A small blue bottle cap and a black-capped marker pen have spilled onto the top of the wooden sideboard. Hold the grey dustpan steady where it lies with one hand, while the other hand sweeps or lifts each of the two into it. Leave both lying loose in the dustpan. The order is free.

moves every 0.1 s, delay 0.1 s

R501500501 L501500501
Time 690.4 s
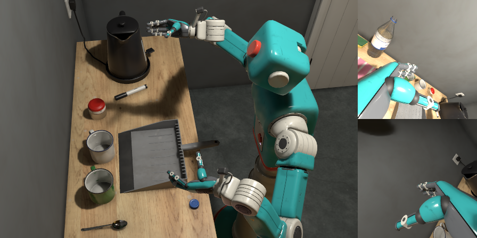C551 R487669464425483436434512574064t510492581i514569582m503570583r492570580l481569568e534707511 L504688368455496589583461541063t510508581i514431582m503430583r492430580l481431568e565728344

Rm500499500
Ri499500500m500487499r500493501l500499501 L502499500
R502499500i497500500m500471490r500472496l501484505 L502499500
Ri496500500m501464475r501461481l504464497
Rm502474472r502467465l505460479
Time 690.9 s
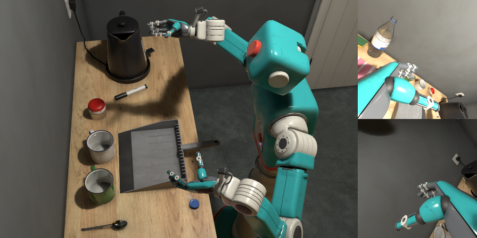C551 R487669464425483436434512574053t510492581i511569582m503540572r492542575l483550572e533707511 L504688368455496589583461541063t510508581i514431582m503430583r492430580l481431568e565728344

Rm501488480r501484469l503475470
Rr501497482l501493476
Rm500499495l500501490
Rt500501500i500499500m500500496l500501495 Lt500499500i500501500m500501500r500501500l500501500
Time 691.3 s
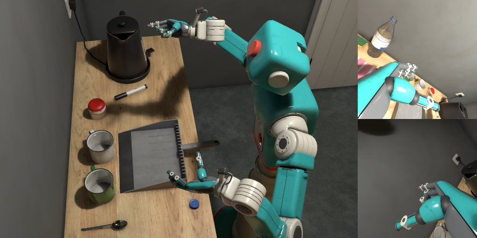C551 R487669464425483436434512574047t510492581i510569582m504529552r494527544l486526542e533707511 L504688368455496589583461541063t510508581i514431582m503430583r492430580l481431568e565728344

R502503497501499499500t500507501i500490501 L501501501499500501500t500495501i500505501m500505500r500505500l500504502
R504507492504498497500t500507501i500495501m500500499 L501502500498501502500t500493501i500506501l500503502
R506513485507495495500t500507501i500496500 L501503499496502504500i500505500m500505500r500505500l500503502
R508519478510493493500t500503500 L501505499495503506500t500494501i500503500m500501500r500504500l500503502
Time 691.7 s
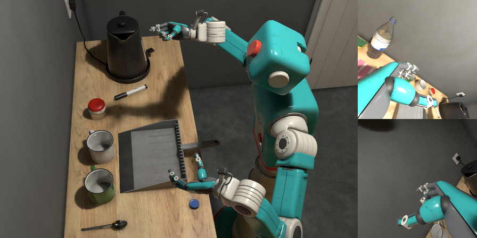C551 R488672460427489432431511572037t510499582i510562583m504529549r494527544l486526539e532707510 L504689368456498590584465541055t510501582i514437583m503435583r492435580l481435569e565729344

R509524473512492491500t501516500i501484500m500500499r500500499 L500506499494503507500t501475499i500512501m500507500
R509526470513492490500t500502500i500497500m501500500r499500500 L500507499493503507500t500489500i500506500m500504500
R510527469514491490500t501520498i502480498m500500499r500500499 L500507499493503507500t502473494i500515499m500509500
R510527469514491490500t499494499i499506499m500500501r500500501 L500507499493504507500t499514499i500493499m500498500
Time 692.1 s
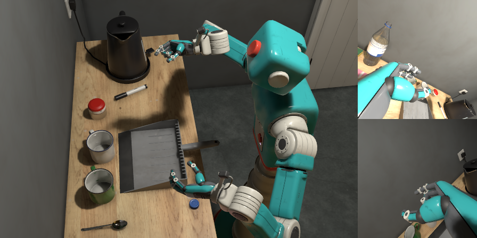C551 R492684447436513424425508565021t510509583i511552583m504529549r493527543l486526539e527707504 L504692367460502592589478539028t511483582i514447583m503441583r492438580l481437571e564732346

R510527470514491490500i499507499 L500507499493504507500
R510527470514491489500i499512500 L501507499493503508500
R510527469513491489500t500495500 L501507500492503508500
R510527469513491490500 L500507500492504507500
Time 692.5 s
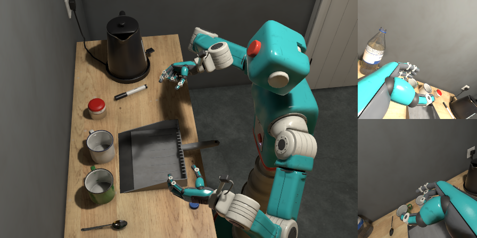C551 R496696434450538422418508556032t510503582i510559583m504529549r493527544l486526539e521707495 L504696367464508593593492536050t509499582i514438583m503438583r492438580l481437571e564735348

R509527469514491490500e489494477 L500507499493504507500
R509527469514491490500e490494476 L501507499493503508500
R510527470513492491500e491495476 L504508500492504508500
R511529472512493492500e493495476 L508511500491505508500
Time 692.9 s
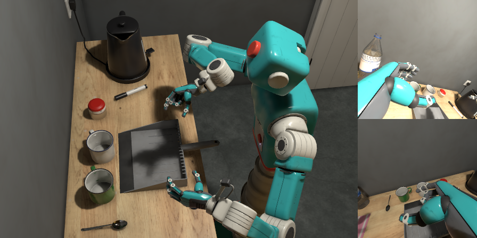C551 R500711418469561427412510546032t510502582i510560583m504529549r493527544l486526539e516705484 L504700366469516594595508530051t509499582i514438583m503438583r492438580l481437571e563738350

R513530475510494495500e495497478 L515514500490506508500
R515532478509495498500e496503475 L523518500488508508500
R515533479508496499500 L528520500486509508500
R515534480507496500500 L530522500486509509500
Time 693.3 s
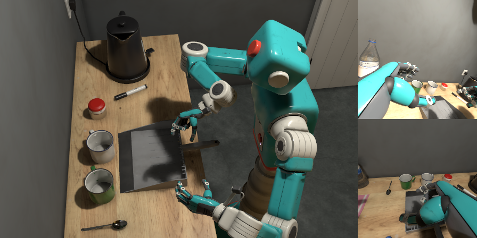C551 R505723409475571434410508542032t510502582i510560583m504529549r493527544l486526539e514705473 L512707365476527593596522518052t509500582i514438583m503438583r492438580l481437571e568743353

R516534481507497501500 L531522500486509509500
R516533481507497501500 L531522500485510509500
R515532480507497500500 L530521500486510508500
R514531482507497500500 L529520500487509508500
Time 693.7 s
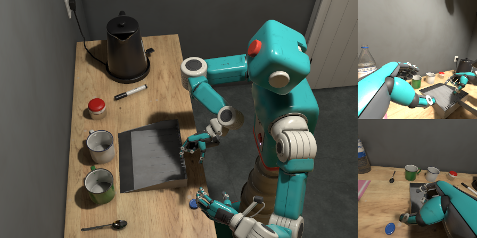C551 R512738401478577440408503538032t510502582i510560583m504529549r493527544l486526539e515711461 L525718364483544588593537499052t509500582i514438583m503438583r492438580l481437571e574748357

R512526485505498501500 L524517501489507507500
R510519489504498501500 L518512501491505505500e513503501
R506511494 L511507501494504502500e511500497
R503504499 L505502501e505499497
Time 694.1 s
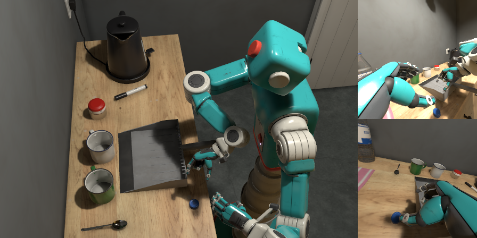C551 R515747395479581445407500536032t510502582i510560583m504529549r493527544l486526539e516716453 L533724364487554583589543487052t509500582i514438583m503438583r492438580l481437571e580750358

L502500501
hold
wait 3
R502499502 L501498502
L502498503
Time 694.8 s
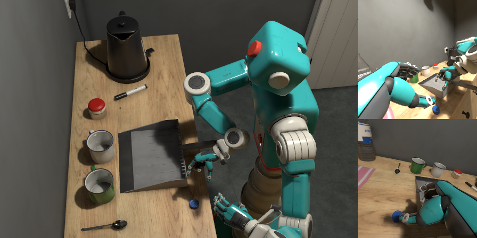C551 R516747395479581445407500536032t510502582i510560583m504529549r493527544l486526539e516716453 L533724364487554583590542486052t509500582i514438583m503438583r492438580l481437571e580750358

hold
hold
hold
R501502501 L501502501
R501509501e498500498 L500509501e503507498
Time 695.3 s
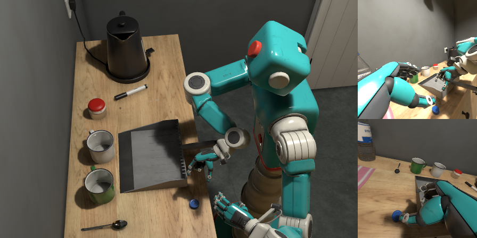C551 R516747395479581445407500536032t510502582i510560583m504529549r493527544l486526539e516716453 L534724364487554583590542486052t509500582i514438583m503438583r492438580l481437571e580750358

R501518501500500499500e497503496 L500518501e505515497
R501524501e497510496 L501524501e505520498
R501525501e498514496 L501525501e504521500
R501522502e498514496 L501522501e502520500
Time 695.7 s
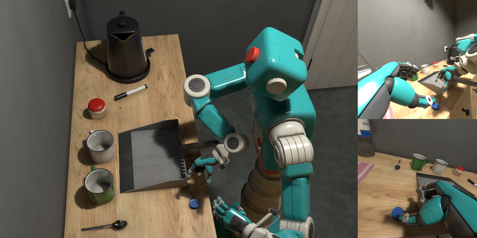C551 R516756395479581445407501536032t510502582i510560583m504529549r493527544l486526539e515719452 L533732364487554583590542486052t509500582i514438583m503438583r492438580l481437571e583758358

R501518502e498511497 L501517501e501518498
R501511501500500501500e498508497 L502511502e500515495
R501503501e499502498
hold
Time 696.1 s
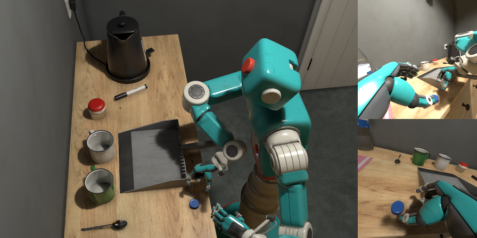C551 R516763395479581445407500536032t510502582i510560583m504529549r493527544l486526539e515723451 L533739364487554583590542486052t509500582i514438583m503438583r492438580l481437571e583764357

hold
hold
hold
R500507498e501510498
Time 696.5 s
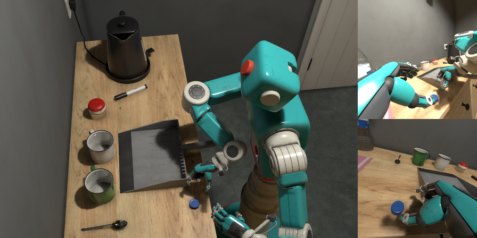C551 R516762396479581445407500536032t510502582i510560583m504529549r493527544l486526539e515722451 L534739364487554583590542486052t509500582i514438583m503438583r492438580l481437571e583764357

R500515495499501500500e502521497 L501499501
R499521493e503526497
R498523492e505525496
R497520491e506523496
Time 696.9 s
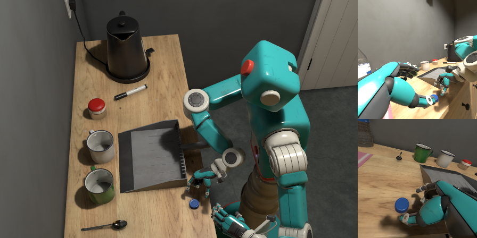C551 R515770392478580444407500537032t510502582i510560583m504529549r493527544l486526539e516732449 L533739364487554583590542486052t509500582i514438583m503438583r492438580l481437571e583763357

R498517492e506521496
R498512494e505516497
R499508497e504511498
R500504499
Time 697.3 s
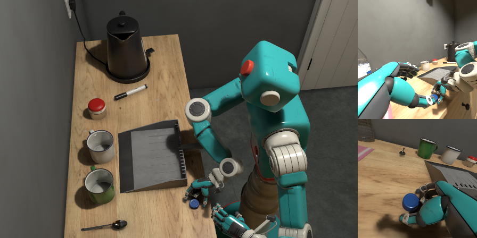C551 R514776389478580445407500537032t510502582i510560583m504529549r493527544l486526539e518739448 L533739364487554583590542486052t509500582i514438583m503438583r492438580l481437571e583764357

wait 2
Rt500505500i500496500
hold
Ri500496500
Rt500504500i500496500
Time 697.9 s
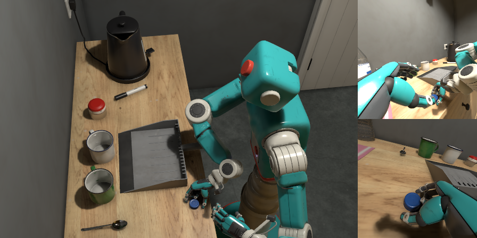C551 R514777389478580444407500537026t510506582i510556583m504529549r493527544l486526539e518739448 L534739364487554583590542486052t509500582i514438583m503438583r492438580l481437571e583764357

Rt500504500i500496500
Rt500504500i500495500
Rt500504500i500495500
Rt500504500i500495500
